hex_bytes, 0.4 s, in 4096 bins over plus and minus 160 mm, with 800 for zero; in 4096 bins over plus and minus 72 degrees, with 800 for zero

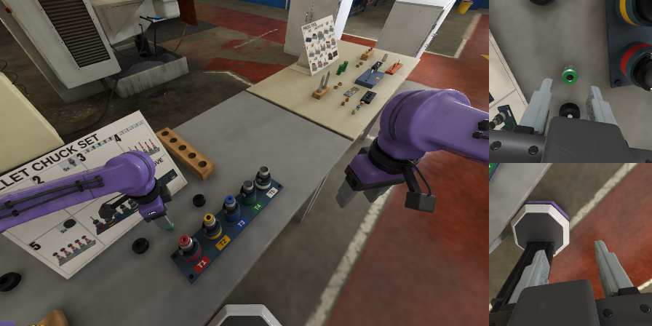R 247 373 227, 0 100 1, 98 0 19, 59. L -234 526 256, 2 100 0, 43 -1 -90, 45. Base. Head 0 49. Camera 1476, 0 75 66, 100 0 0

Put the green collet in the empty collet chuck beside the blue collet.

8008008008008008005EB7F27F783E80E7FA7F0861800800800800800
